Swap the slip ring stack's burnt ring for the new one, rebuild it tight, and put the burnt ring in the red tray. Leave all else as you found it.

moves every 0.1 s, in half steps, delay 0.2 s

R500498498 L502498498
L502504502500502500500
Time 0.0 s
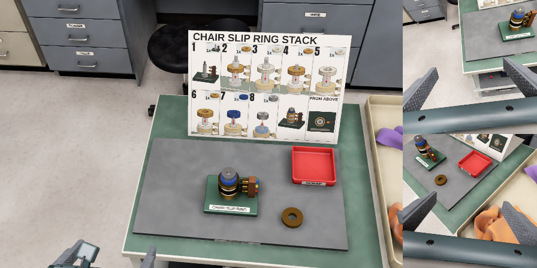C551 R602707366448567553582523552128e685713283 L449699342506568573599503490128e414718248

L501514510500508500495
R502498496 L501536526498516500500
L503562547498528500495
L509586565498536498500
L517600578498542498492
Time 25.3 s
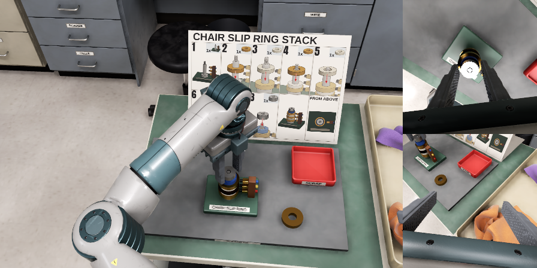C551 R602707366448567553582523552128e685713283 L504724399500600500584500554043e450675336

L502496498500650500500
L502498498500652502500
L502498498500652502500
L500498496500652500500
L500496496500652500500
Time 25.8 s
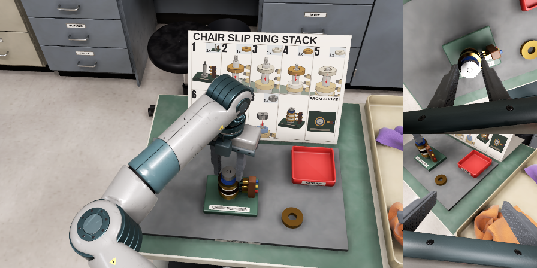C551 R602707366448567553582523552128e685713283 L504724399500600500589500455043e450674336

L500496496500652500500
L502496498500652500500
L502498498500652500500
L502498498500650502500
L502498496500650502500e504492502
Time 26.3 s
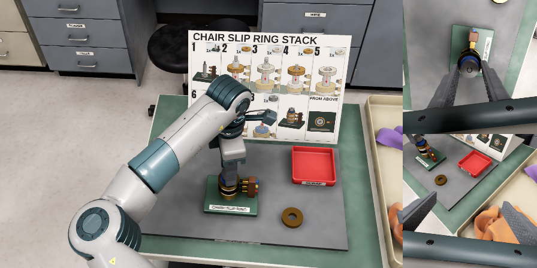C551 R602707366448567553582523552128e685713283 L504724399500600500506500400043e449673335

L500496496500652502500
L500496496500652500500
L500498496500652500500
L502498498500652500500
L502498498500644502500
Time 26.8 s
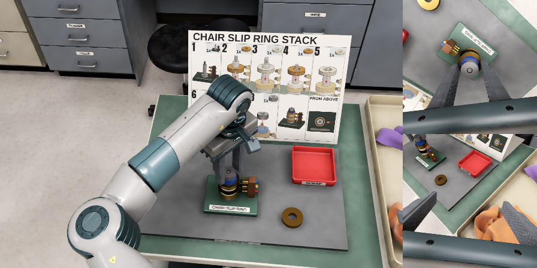C551 R602707366448567553582523552128e685713283 L504724399500600500417500445043e449672335

L502496498500606502500
hold
hold
L500498498500508500476
hold
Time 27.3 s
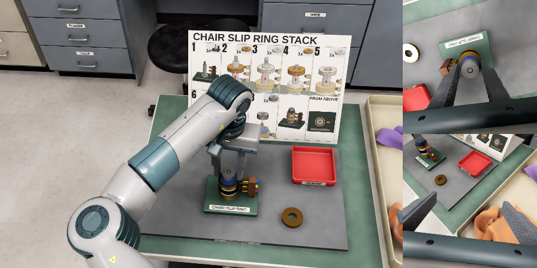C551 R602707366448567553582523552128e685713283 L505724399500600500403500526043e449672335

hold
hold
L500498496500496500500
L500498496500472500500
L500496496500442500500
L500496496500406500500
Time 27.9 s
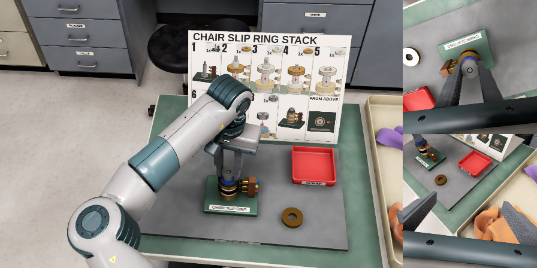C551 R602707366448567553582523552128e685713283 L504724399500600500404500529030e449672335

L500496496500378500500
L500496496500362500500
L502496496500354500500e508498505
L502496496502350500500
L500496496502348500500
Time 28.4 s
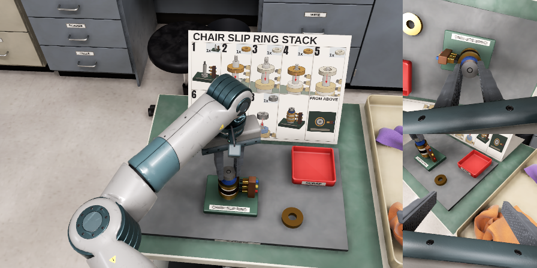C551 R602707366448567553582523552128e685713283 L504724399500600500405500468030e449672336

L500496496502348500500
L500496496502348500500
L500496496502348500500
L500494496502348500500
L500494496502348500500
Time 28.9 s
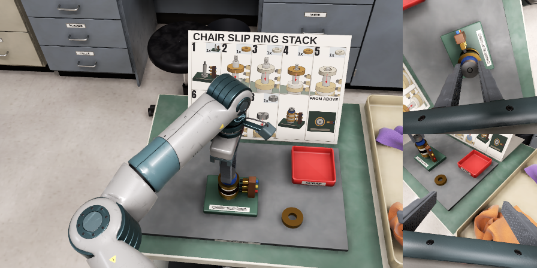C551 R602707366448567553582523552128e685713283 L504724399500600500479500402030e450672336

L500494496502348500500
L500494496502348500500
L500494496502348500500e506500505
L500494496502348500500
L500494496502348500500
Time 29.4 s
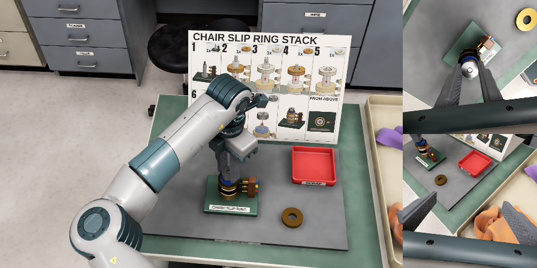C551 R602707366448567553582523552128e685713283 L504724399500600500574500433030e450674336

L500494496502348500500
L500494496502348500500
L500494496500348502500
L500494496500350500500
L500492496500350500500
